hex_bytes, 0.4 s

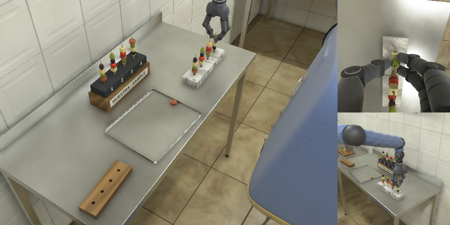R 228 935 1466, 0 100 0, 85 0 -52, 9, tips 0 -16 177, 15 15 178, -15 16 178. Base. Camera 1070, 0 71 71, 100 0 0

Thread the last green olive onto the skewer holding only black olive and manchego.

800807897800800800F5F8007E781280080080080082480F800800800
